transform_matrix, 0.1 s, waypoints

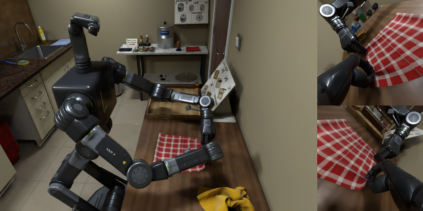R 543 -80 19, 4 6 -100, 0 100 6, 0, tips 14 42 122, 23 56 125, 6 56 124, -10 43 56, -22 42 51. L 547 67 18, 3 -6 -100, 2 100 -6, 0, tips 16 -41 122, 24 -55 124, 6 -55 124, -10 -43 56, -22 -42 51. Base. Camera 421 -839 833, -11 84 -54, 99 10 -4
right matrix: -0.999 -0.001 0.040 0.543 0.002 0.998 0.058 -0.080 -0.040 0.058 -0.997 0.019; gripper: 0.000; thumb: 0.014 0.042 0.122; index: 0.023 0.056 0.125; middle: 0.006 0.056 0.124; ring: -0.010 0.043 0.056; little: -0.022 0.042 0.051
left matrix: -0.999 0.020 0.032 0.547 0.018 0.998 -0.059 0.067 -0.033 -0.059 -0.998 0.018; gripper: 0.000; thumb: 0.016 -0.041 0.122; index: 0.024 -0.055 0.124; middle: 0.006 -0.055 0.124; ring: -0.010 -0.043 0.056; little: -0.022 -0.042 0.051
base: 0.000 0.000 0.000

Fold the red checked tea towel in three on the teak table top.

right matrix: -0.964 -0.002 0.265 0.517 0.014 0.998 0.061 -0.079 -0.265 0.062 -0.962 0.060; thumb: 0.016 0.052 0.118; index: 0.022 0.049 0.122; middle: 0.006 0.050 0.121; ring: -0.010 0.044 0.055; little: -0.021 0.041 0.052
left matrix: -0.967 0.022 0.254 0.523 0.006 0.998 -0.064 0.067 -0.255 -0.061 -0.965 0.059; thumb: 0.017 -0.051 0.118; index: 0.023 -0.050 0.122; middle: 0.005 -0.051 0.121; ring: -0.011 -0.044 0.055; little: -0.021 -0.041 0.051
base: 0.001 0.000 0.001
